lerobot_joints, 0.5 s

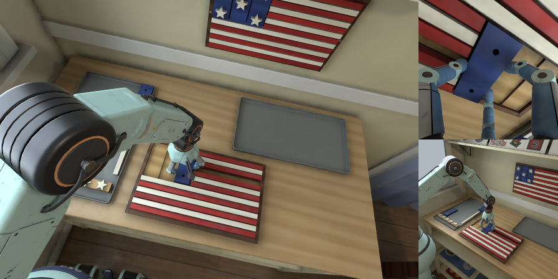R joints 28 46 95 3 36 -116, 465 -255 872, -2 0 -100, 8 100 0, 60, tips 0 -44 147, 31 18 146, -30 18 146. Torso joints 320. Base. Camera 160 -308 1647, 47 -3 -88, 14 -99 10
{"j1.pos": 28.2, "j2.pos": 45.8, "j3.pos": 95.0, "j4.pos": 2.8, "j5.pos": 36.4, "j6.pos": -116.0, "grip.pos": 42, "thumb_x.pos": 0.0, "thumb_y.pos": -43.6, "thumb_z.pos": 146.9, "index_x.pos": 30.5, "index_y.pos": 18.1, "index_z.pos": 145.9, "middle_x.pos": -30.3, "middle_y.pos": 18.2, "middle_z.pos": 145.9, "t1.pos": 319.5, "forward.pos": 0.0, "left.pos": 0.0, "turn_left.pos": 0.0}

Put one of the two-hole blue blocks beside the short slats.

{"j1.pos": 28.2, "j2.pos": 45.6, "j3.pos": 95.9, "j4.pos": 3.0, "j5.pos": 34.9, "j6.pos": -116.3, "grip.pos": 44, "thumb_x.pos": 0.0, "thumb_y.pos": -45.8, "thumb_z.pos": 146.9, "index_x.pos": 32.6, "index_y.pos": 19.0, "index_z.pos": 145.9, "middle_x.pos": -32.3, "middle_y.pos": 19.0, "middle_z.pos": 145.9, "t1.pos": 319.5, "forward.pos": 0.1, "left.pos": 0.1, "turn_left.pos": 0.0}
